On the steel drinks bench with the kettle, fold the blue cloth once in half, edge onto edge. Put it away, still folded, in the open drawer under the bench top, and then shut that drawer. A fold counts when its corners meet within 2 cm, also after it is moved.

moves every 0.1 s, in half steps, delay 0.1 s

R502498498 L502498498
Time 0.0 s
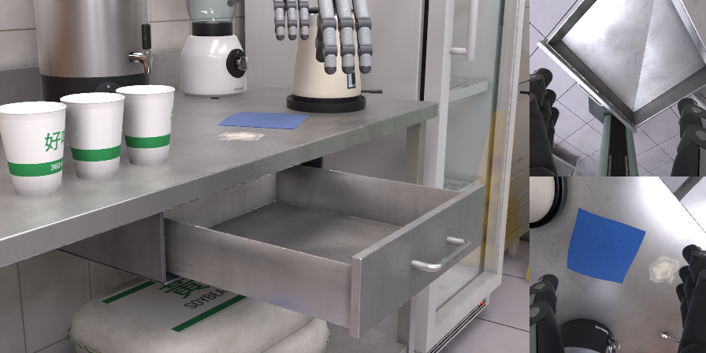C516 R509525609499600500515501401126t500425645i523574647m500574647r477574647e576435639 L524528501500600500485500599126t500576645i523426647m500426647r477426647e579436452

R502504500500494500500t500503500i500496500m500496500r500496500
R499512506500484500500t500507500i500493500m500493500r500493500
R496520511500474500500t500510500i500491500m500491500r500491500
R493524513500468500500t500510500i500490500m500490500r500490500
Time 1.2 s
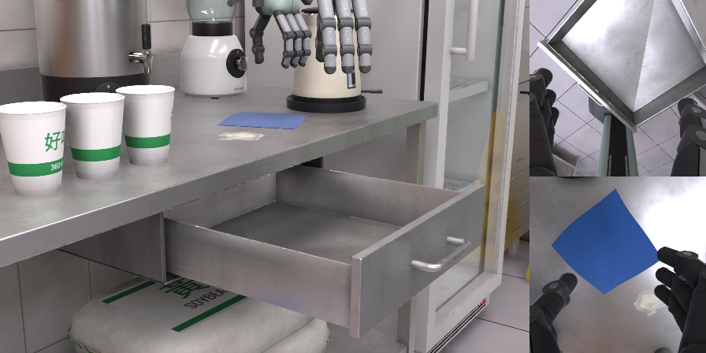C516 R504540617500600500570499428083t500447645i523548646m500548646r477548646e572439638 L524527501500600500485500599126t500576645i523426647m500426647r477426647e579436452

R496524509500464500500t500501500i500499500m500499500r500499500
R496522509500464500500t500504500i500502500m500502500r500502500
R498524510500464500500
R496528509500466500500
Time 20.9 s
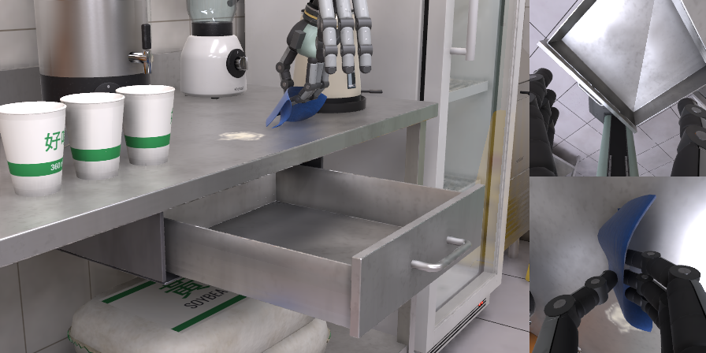C516 R513556600468592523574539446001t500491645i523514646m500510647r477514646e566446635 L524528501500600500485500599126t500576645i523426647m500426647r477426647e579436452

R543530470502500502500e476514469
R543528470e476516467
R547526469e478512467
R545520468e479512463
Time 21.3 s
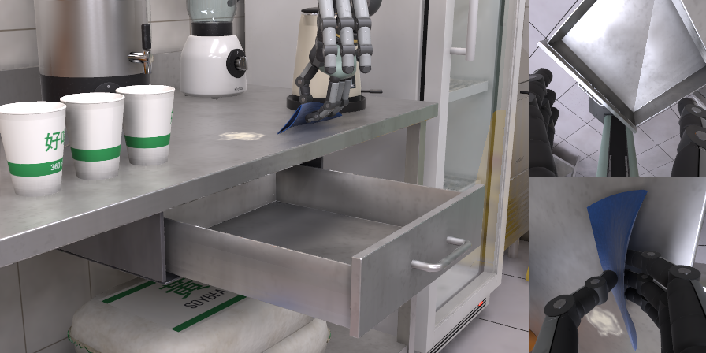C516 R522563593464590526573544447001t500491645i523514646m500510647r477514646e561449628 L524527501500600500485500599126t500576645i523426647m500426647r477426647e579436452

R543512470e482512468
R536506474e486518479
R521500486e491516492
hold
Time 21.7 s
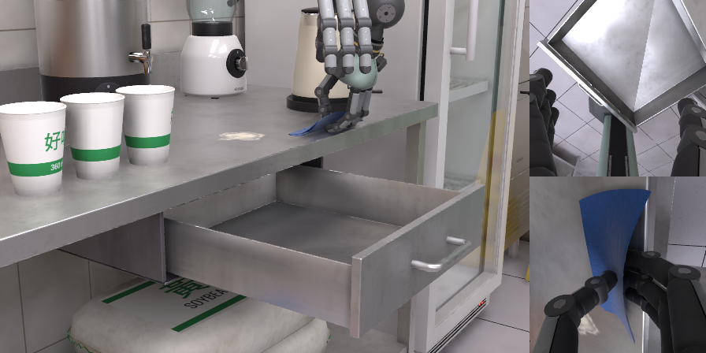C516 R530566587464590526573544447001t500491645i523514646m500510647r477514646e557452622 L524528501500600500485500599126t500576645i523426647m500426647r477426647e579436452

hold
hold
hold
R502498498
Rt500493500m500505499 L504502503502496502500t500496500i500504500m500504500r500504500
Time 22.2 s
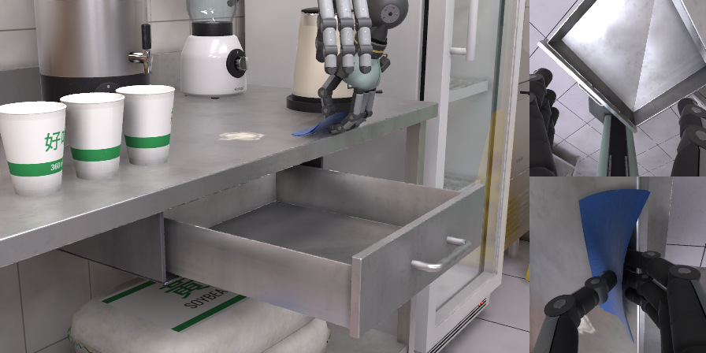C516 R531566586464590525573544447001t500491645i523514646m500510647r477514646e557452622 L524528501500600500485500599126t500576645i523426647m500426647r477426647e579436452

Rt500488500i500503500m500510499r500503500 L508510512507492505500t500493500i500507500m500507500r500507500
R504496499t500483500i500507501m500514500r500507501 L511518518513486507500t500490500i500509500m500509500r500509500
R505494497i500510500m500512500r500510500 L513526525516478509500t500490500i500510500m500510500r500510500
R505494495t500489500i500511500m500511500r500511500 L517532530518474512500t500491500i500510500m500510500r500510500
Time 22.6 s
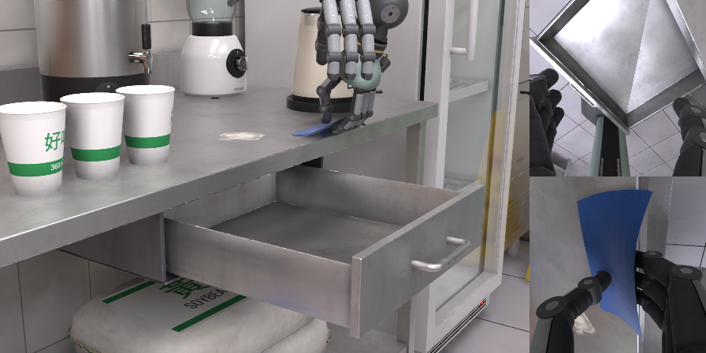C516 R532566586464590525573544447019t500481645i523517646m500518646r477517646e557452622 L525530504497600504479495598118t500569645i523433647m500433647r477433647e579438448

R507494493t500491500i500510500m500510500r500510500e498506500 L518534534518474512500t500492500i500511500m500511500r500511500
R512492492i500508500m500508501r500509500e497510495 L517534536520474512500t500494500i500511500m500511500r500511500
R516492493m500504501r500505500e497508495 L517534536520472512500t500494500i500511500m500511500r500511500
R518488489i500502500m500501500r500502500e497506495 L517532536520472512500t500493500i500511500m500511500r500511500
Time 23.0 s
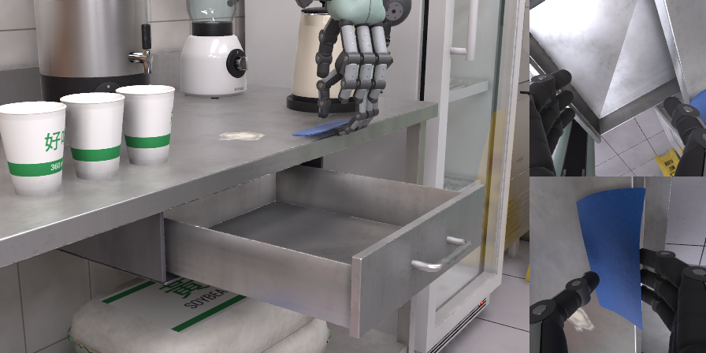C516 R533565585464590525573544447042t500470645i523528647m500529646r477529647e557453622 L528537511486598516462479590095t500559646i523446647m500446647r477446647e578446440

R523484488e497504495 L517534538522472514500t500492499i500511500m500511500r500511500
R524476484m500499500e497504493 L517534538522472514500t500491499i500511500m500511500r500511500
R526466483e499500496 L517532538520472512500t500491500i500505500m500505500r500505500
R516450489e508478500 L517532540520472512500t500490500i500505500m500505500r500505500
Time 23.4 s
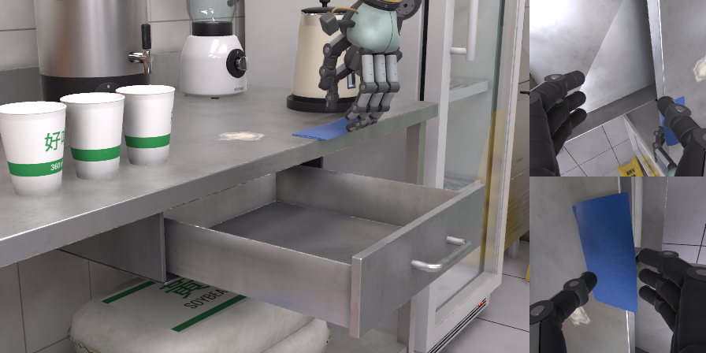C516 R537562582464590525573544447044t500468645i523530646m500530646r477531646e556453621 L531545519473592527447462576074t500551645i523460647m500460647r477460647e578454435

R497434504r500499500e527442507 L516530542520472512500t500490500i500504500m500504500r500504500
R473432523497502495500e548426534 L517530546520474512500t500490500
R449444543491500486500e566438568 L516530552518476512500t500498500
R432456556486500479500e563474584 L516532564515482509500t500489498i500508499m500508499r500508499
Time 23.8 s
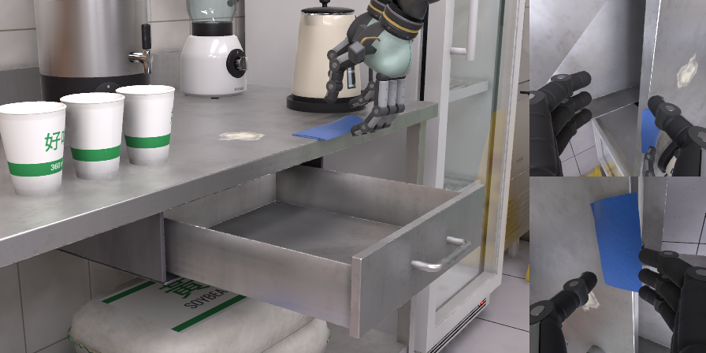C516 R536549583466590525573543446044t500468645i523530646m500530647r477530646e562443625 L533552529459585533437447557059t500541645i523465647m500465647r477465647e575463436

R427464561484500478500e548504577 L517536581507490505500t500498500i500501500m500501500r500501500
R427470561484500478500 L515536591t500495500i500502500m500502500r500502500
R431472558485500481500 L514532593t500501500i500497500m500497500r500497500
R441474550489500486500 L514528593
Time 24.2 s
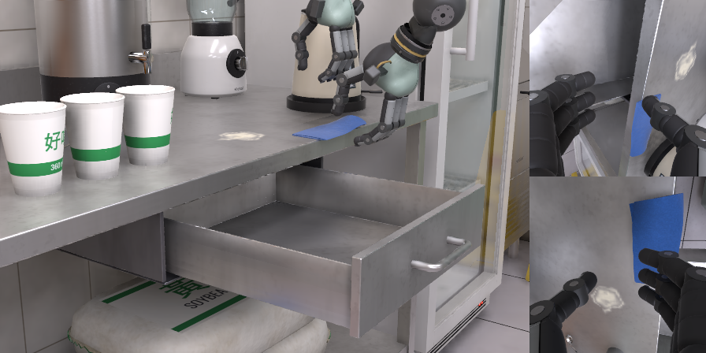C516 R521542596481597514578524442044t500468645i523530646m500530647r477530646e573441640 L536559545452581535435441547050t500536645i523468647m500468647r477468647e568471451

R456476536492500488500 L514524593t500501500
R473484521495498493500 L512522592
R490492508 L511520588e498524591
L510516573e501514578
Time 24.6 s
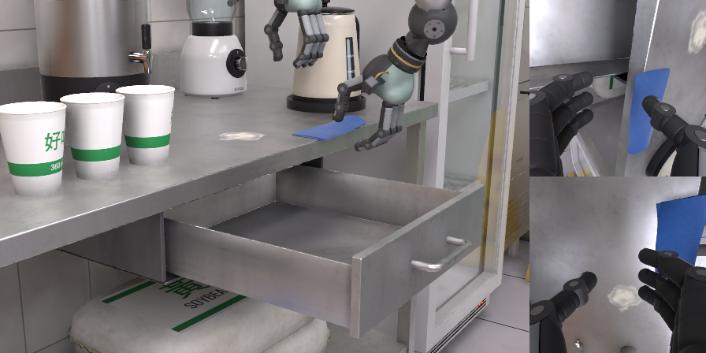C516 R511537604490599507580512441044t500468645i523530646m500530647r477530646e574441642 L539566566452581535434441548052t500536645i523466647m500466647r477466647e565477472

L511514557e504514560
L507508536
hold
L502498500
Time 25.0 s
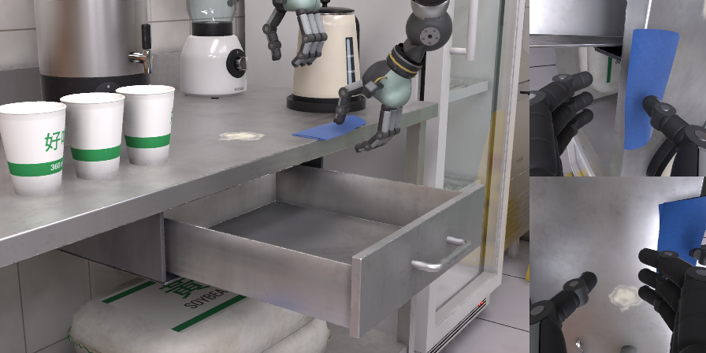C516 R511537605490599507580512442044t500468645i523530646m500530647r477530646e574441642 L541569579452581534435441548053t500536645i523466647m500466647r477466647e565480486

hold
hold
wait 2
L502496498
hold
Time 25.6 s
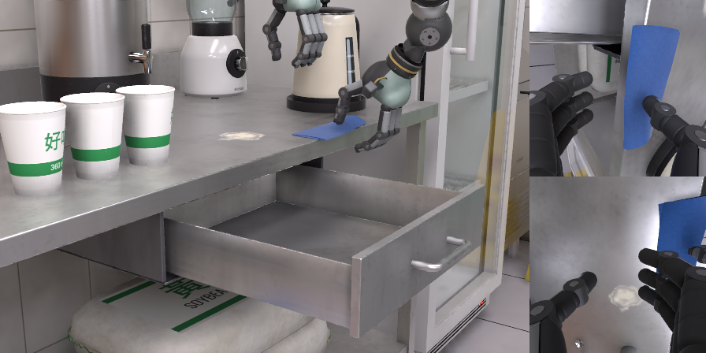C516 R511537605490599507580512442044t500468645i523530646m500530647r477530646e574441642 L541569579452581535435441547053t500536645i523466647m500466647r477466647e565480486

hold
hold
L488500508t500497500i500503500m500503500r500503500
L474502517t500495500i500505500m500505500r500505500
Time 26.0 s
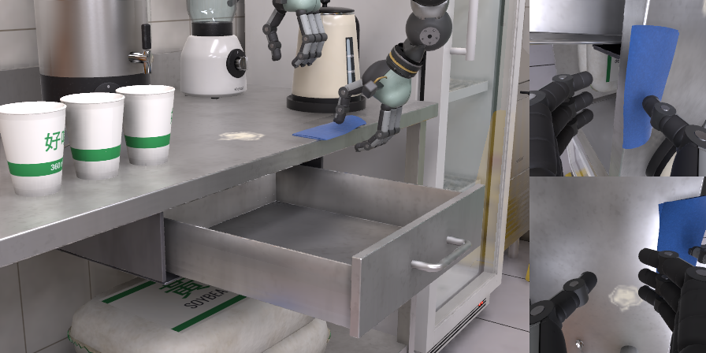C516 R511537605490599507580512442044t500468645i523530646m500530647r477530646e574441642 L540569580452581535435441547052t500536645i523466647m500466647r477466647e565480486

L469502522i500505500m500505500r500505500
L471502523t500495500i500505500m500505500r500505500
L483500513t500495500i500505500m500505500r500505500
Lt500495500i500505500m500505500r500505500
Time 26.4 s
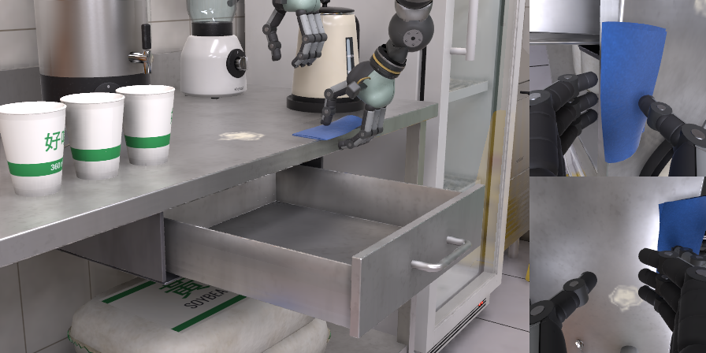C516 R511537605490599507580512442044t500468645i523530646m500530647r477530646e574441642 L534570585453581535434441547042t500531645i523471647m500471647r477471647e566481490

L503492496t500495500i500505500m500505500r500505500
L503486495t500495500i500505500m500505500r500505500
L505484497t500495500i500505500m500505500r500505500
L505486497t500495500i500505500m500505500r500505500
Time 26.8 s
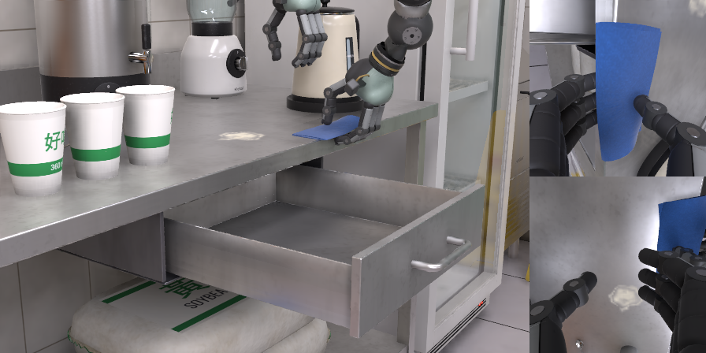C516 R511537605490599507580512442044t500468645i523530646m500530647r477530646e574441642 L534568584452581535435441547031t500526645i523477647m500477647r477477647e566481490

L507486497t500495500i500505500m500505500r500505500
L505486495t500495500i500505500m500505500r500505500
L505490497t500495500i500505500m500505500r500505500
L500494500t500495500i500505500m500505500r500505500
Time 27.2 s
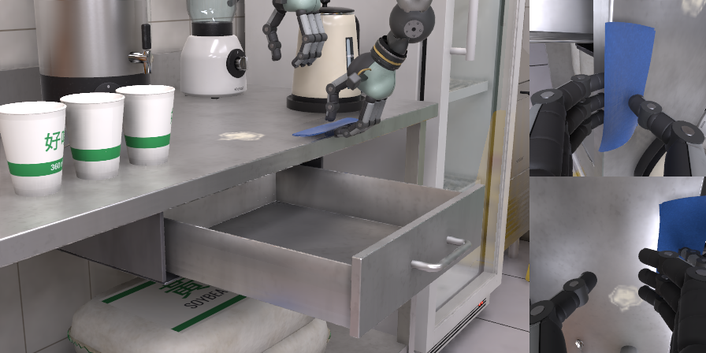C516 R511537605490599507580512442044t500468645i523530646m500530647r477530646e574441642 L534566584452581535435441547019t500520645i523483647m500483647r477483647e566479489

L500496502t500495500i500505500m500505500r500505500
L500498502t500495500i500505500m500505500r500505500
L500500502t500495500i500505500m500505500r500505500
L500500500t500495500i500505500m500505500r500505500
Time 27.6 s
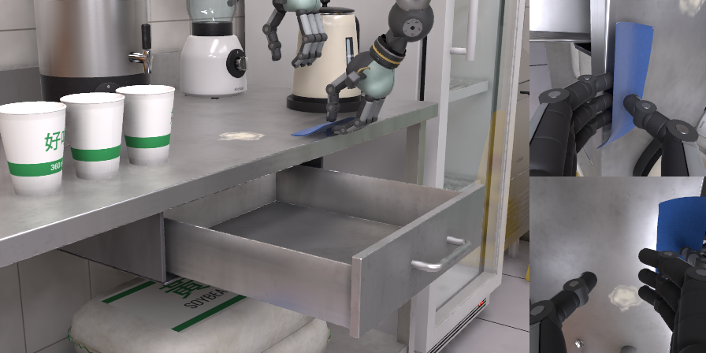C516 R511537605490599507580512442044t500468645i523530646m500530647r477530646e574441642 L534565585452581535435441547007t500514645i523489647m500489647r477489647e566479489

L500500500t500495500i500505500m500505500r500505500
Lt500495500i500505500m500505500r500506500
L502498498t500495500i500506500m500506500r500506500
Lt500494499i500506499m500507499r500506499
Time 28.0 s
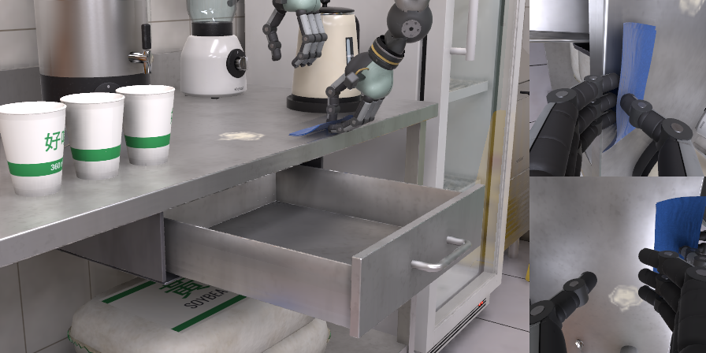C516 R511537605490599507580512442044t500468645i523530646m500530647r477530646e574441642 L534566585452581535435441547002t500512646i523494647m500492648r477495647e566479490

Lt500496498i500502499m500504498r500502499
Lt500491496i500504498m500507497r500504498
Lt500487495i500506497m500509496r500505498
Lt500486494i500507497m500510496r500506498
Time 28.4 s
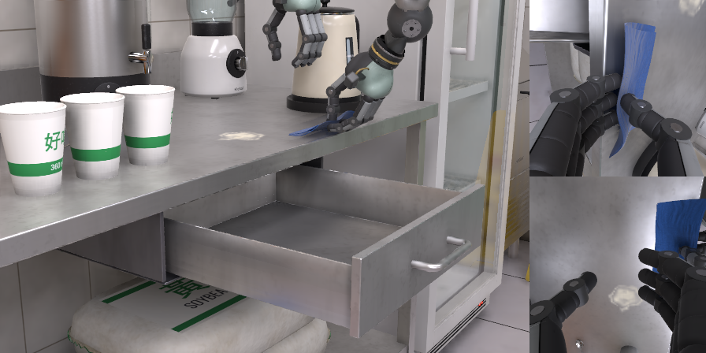C516 R511537605490599507580512442044t500468645i523530646m500530647r477530646e574441642 L534566585452581535435441547001t500511646i523496647m500492648r477498646e566479489

hold
hold
hold
hold
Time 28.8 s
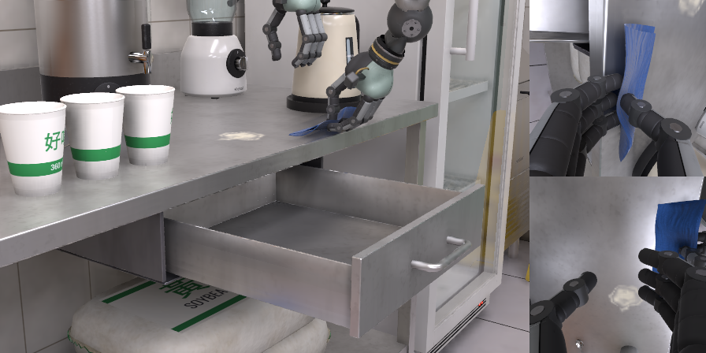C516 R511537605490599507580512442044t500468645i523530646m500530647r477530646e574441642 L534566585452581535435441547001t500511646i523496647m500492648r477500646e566479489

L517486487
L534470474
L545456460
R502496498 L543454445
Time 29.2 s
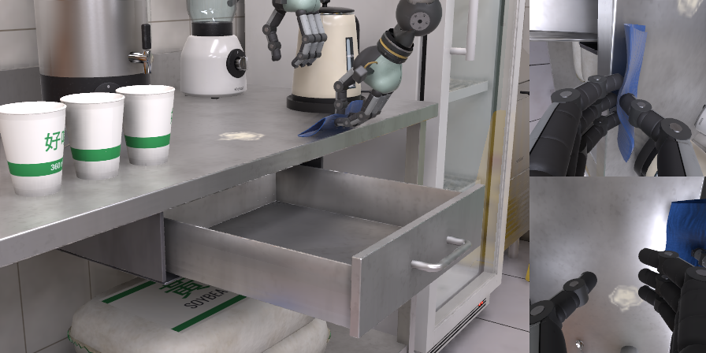C516 R511537605490599507580512442044t500468645i523530646m500530647r477530646e574441642 L538562581452581535435441547001t500511646i523497647m500492648r477500646e565477487

L516470428
L485494413
L465508407
L463512409
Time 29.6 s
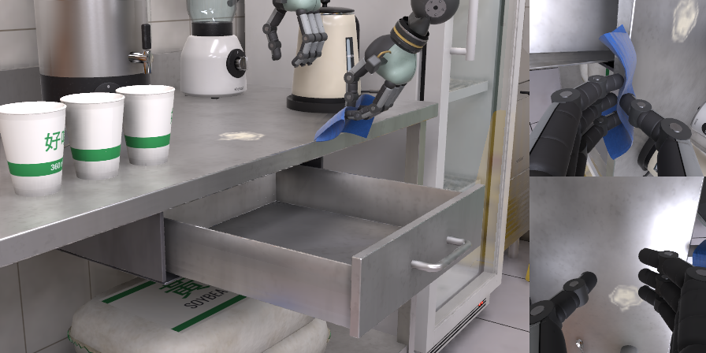C516 R511537605490599507580512442044t500468645i523530646m500530647r477530646e574441642 L539557565452581535435441547001t500511646i523497647m500492648r477501646e565473472

L463516409e511502414
L464522413498502500500
L468540424
L474558438500500500500
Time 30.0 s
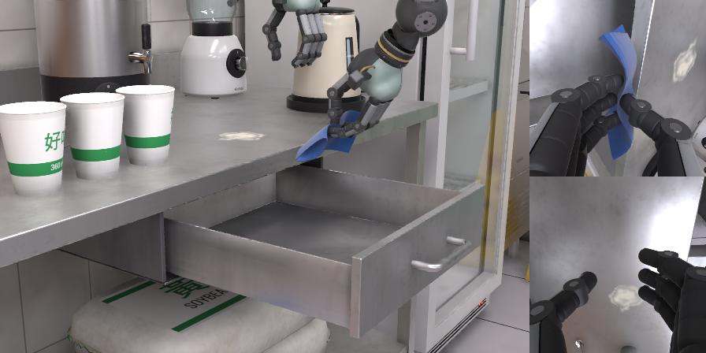C516 R511537605490599507580512442044t500468645i523530646m500530647r477530646e574441642 L530562546453581534435441548001t500511646i523497647m500492648r477501646e567474453

L482564458
L490552480
L498530491
L502510498
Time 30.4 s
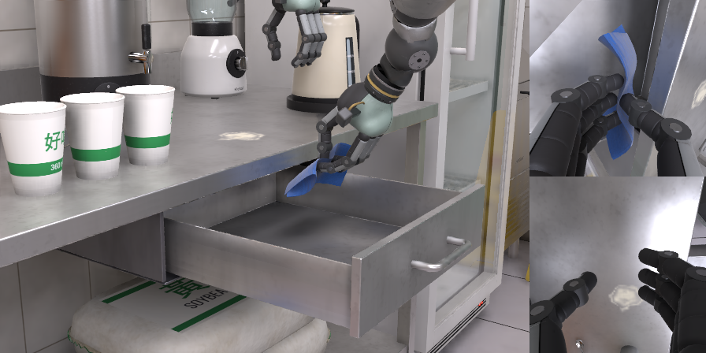C516 R511537605490599507580512442044t500468645i523530646m500530647r477530646e574441642 L526574539453581535435442548001t500511646i523497647m500492648r477501646e569481446

hold
hold
hold
hold
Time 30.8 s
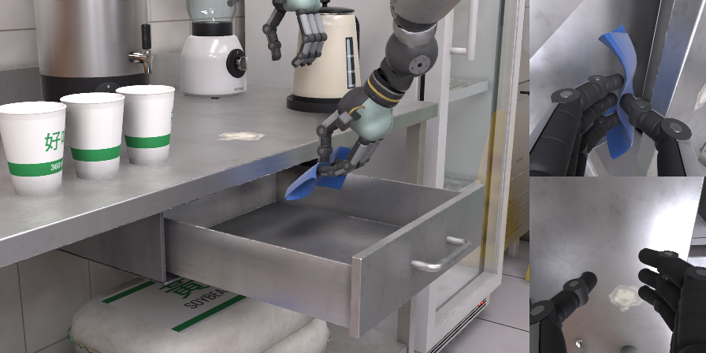C516 R511537605490599507580512442044t500468645i523530646m500530647r477530646e574441642 L526575539453581535435441548001t500511646i523497647m500492648r477501646e569483446

hold
L502498498
hold
hold
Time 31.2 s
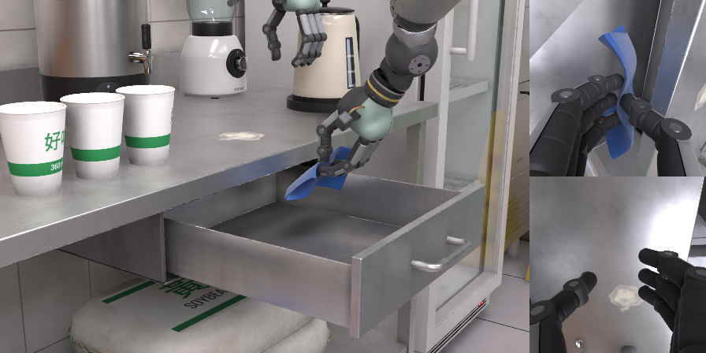C516 R511537605490599507580512442044t500468645i523530646m500530647r477530646e574441642 L526575539453581535435441548001t500511646i523497647m500492648r477501646e569483446

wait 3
Lt500493496i500497500m500500499r500497500
hold
hold
Li500497500m500503499r500497500
Li500497500m500504498r500497500
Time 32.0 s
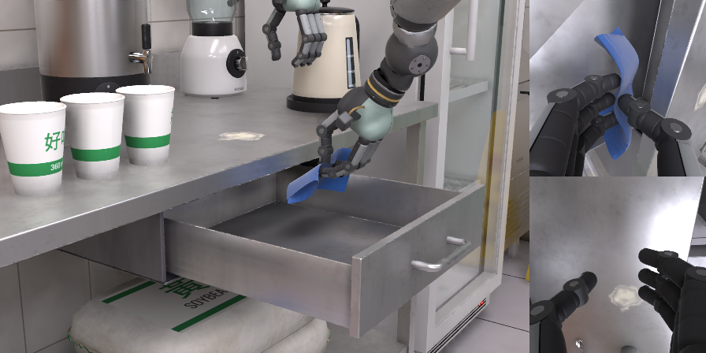C516 R511537605490599507580512442044t500468645i523530646m500530647r477530646e574441642 L526575539453581535435441548002t500509644i523493647m500489648r477498646e569483446

hold
Li500497500r500497500
Li500497500m500505498r500497500
hold
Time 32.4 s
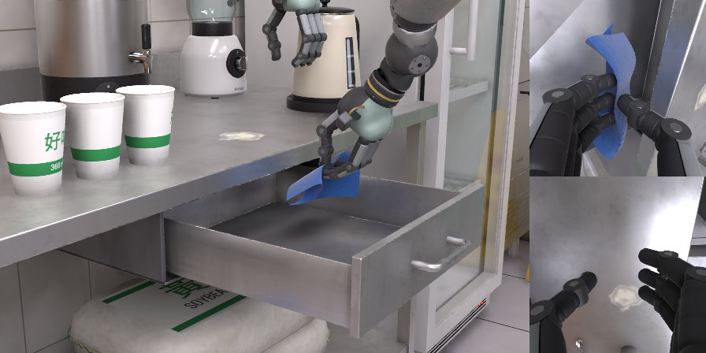C516 R511537605490599507580512442044t500468645i523530646m500530647r477530646e574441642 L526575539453581535435441548001t500508644i523490647m500489648r477494646e569483446

Lr500497500
Lr500497500
Lr500496500
Lr500496501
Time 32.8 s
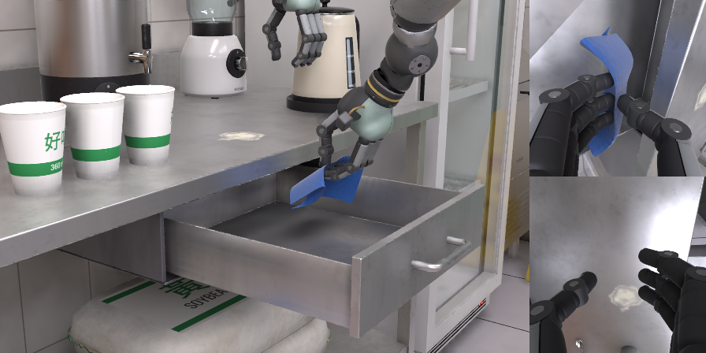C516 R511537605490599507580512442044t500468645i523530646m500530647r477530646e574441642 L526575539453581535435441548001t500508644i523488647m500489648r477491646e569483446

hold
hold
hold
hold
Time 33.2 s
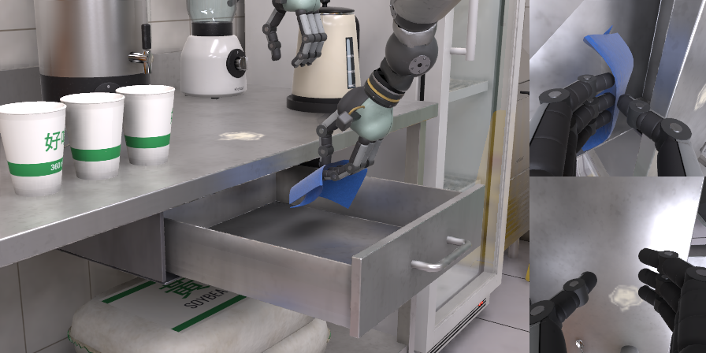C516 R511537605490599507580512442044t500468645i523530646m500530647r477530646e574441642 L526575539453581535435441548001t500508644i523488647m500489648r477487647e569483446

hold
hold
hold
hold
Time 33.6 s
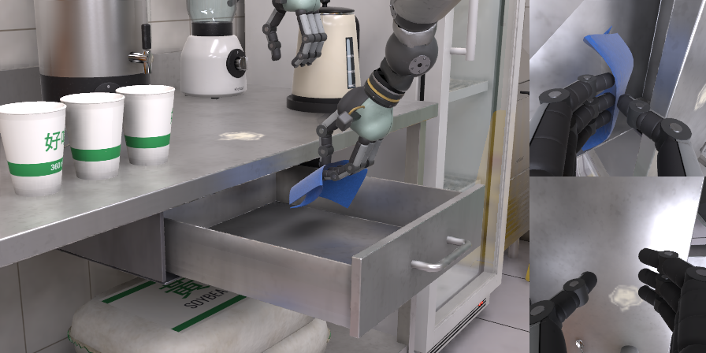C516 R511537605490599507580512442044t500468645i523530646m500530647r477530646e574441642 L526575539453581535435441548001t500508644i523488647m500489648r477487647e569483446

hold
hold
hold
hold
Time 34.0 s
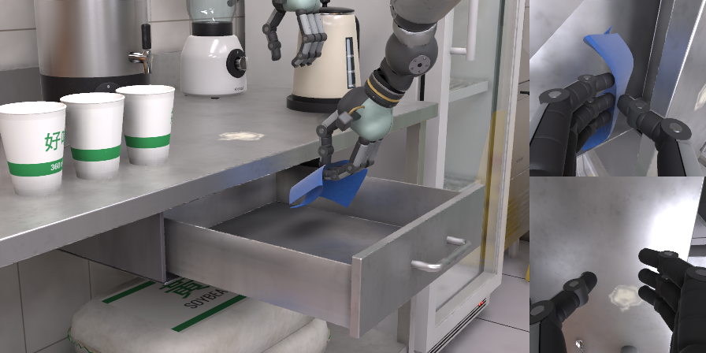C516 R511537605490599507580512442044t500468645i523530646m500530647r477530646e574441642 L526575539453581535435441548001t500508644i523488647m500489648r477487647e569483446

hold
hold
hold
hold
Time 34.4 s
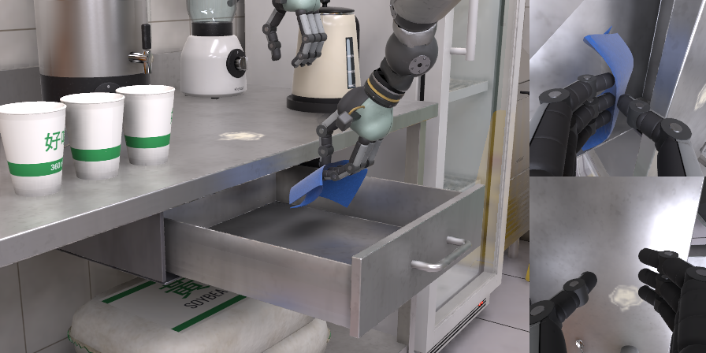C516 R511537605490599507580512442044t500468645i523530646m500530647r477530646e574441642 L526575539453581535435441548001t500508644i523488647m500489648r477487647e569483446

L500500498495500493500
L498504498489500484500
L498506500484500476500
L498506500481500474500
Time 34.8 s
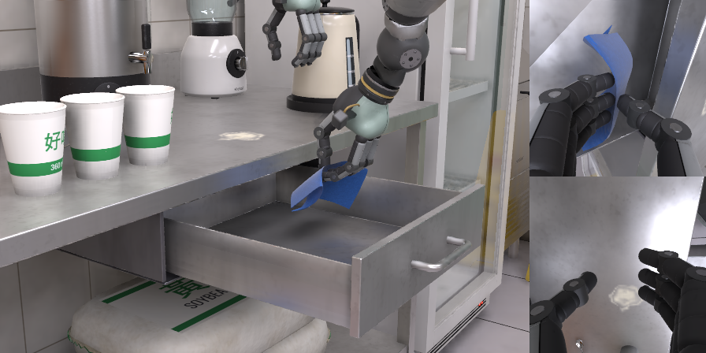C516 R511537605490599507580512442044t500468645i523530646m500530647r477530646e574441642 L526576538459586530431449551001t500508644i523488647m500489648r477487647e568481448

L496506497481500474500
L496508497481500474500
L498508498481500472500
L498508498481500472500
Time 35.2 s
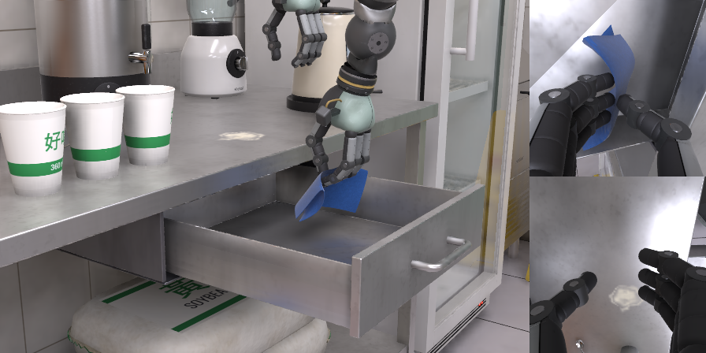C516 R511537605490599507580512442044t500468645i523530646m500530647r477530646e574441642 L525578538478596517423472557001t500508644i523488647m500489648r477487647e565479460

L496508497481500474500
L498508498480500476500
L500506498484500478500
L500504498487500483500
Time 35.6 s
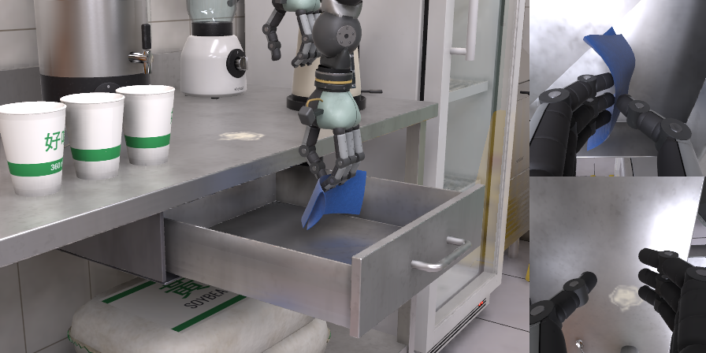C516 R511537605490599507580512442044t500468645i523530646m500530647r477530646e574441642 L525580538499600501419498559001t500508643i523488647m500489648r477487647e565479480

L500502498492498490500
hold
hold
hold
